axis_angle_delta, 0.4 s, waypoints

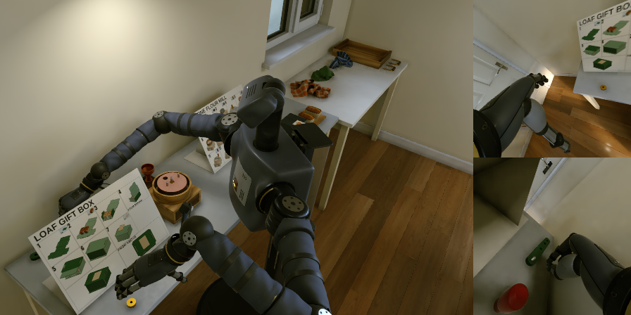R 689 -255 863, 33 9 -94, 77 54 32, 0, tips 14 41 123, 17 51 125, 7 43 71, -10 40 63, -21 40 58. L 455 284 1138, 0 0 -100, -98 18 0, 96, tips 15 28 114, 21 -121 114, 4 -122 115, -13 -122 112, -29 -118 91. Base. Camera 496 837 1954, -31 -73 -61, -94 34 7

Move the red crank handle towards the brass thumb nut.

right position: -5.6 -0.4 2.8; rotation: -0.28 0.76 0.58 17.7; gripper: 3.1; thumb: 0.1 -2.6 0.1; index: -0.2 2.8 0.0; middle: 0.0 0.0 0.3; ring: 0.0 0.0 0.3; little: 0.0 -0.1 0.2
left position: 0.0 0.0 0.0; thumb: 0.0 0.0 0.0; index: 0.0 0.0 0.0; middle: 0.0 0.0 0.0; ring: 0.0 0.0 0.0; little: 0.0 0.0 0.1
base: 0.0 0.0 0.0
